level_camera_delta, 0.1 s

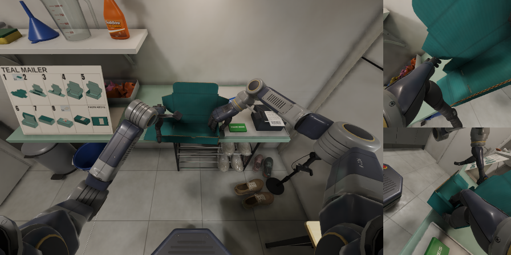R 121 531 447, -10 99 -2, -98 -10 -17, 3, tips 16 42 123, 20 61 125, 5 59 123, -12 57 120, -28 58 109. L -132 501 440, 0 100 6, 2 6 -100, 96, tips 15 36 106, 21 -133 103, 4 -130 108, -12 -131 105, -31 -125 83. Base. Head 0 49. Camera 561, 0 75 66, 100 0 0

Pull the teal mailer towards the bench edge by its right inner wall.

R500500500500500500497t498526487i500481492m500492496r500499500l500501500 L500531502500501500500t499500501i500501502m500500500r500500500l500500500 B500500500
